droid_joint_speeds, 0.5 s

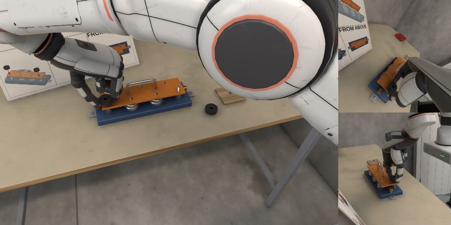R joints -41 55 50 -71 119 87, 641 342 76, 1 0 -100, 10 -99 0, 16, tips 21 41 177, 22 92 178, 9 64 89, -15 61 79, -31 60 72. Torso joints 465. Camera 139 359 507, 65 -25 -72, -36 -93 0

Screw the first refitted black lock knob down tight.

[0.01, 0.02, -0.05, -0.02, 0.06, -0.01, 0.85, -0.001, -0.026, 0.004, -0.002, 0.024, 0.004, 0.000, 0.000, 0.000, 0.000, 0.000, 0.000, 0.000, 0.000, 0.000, 0.000]
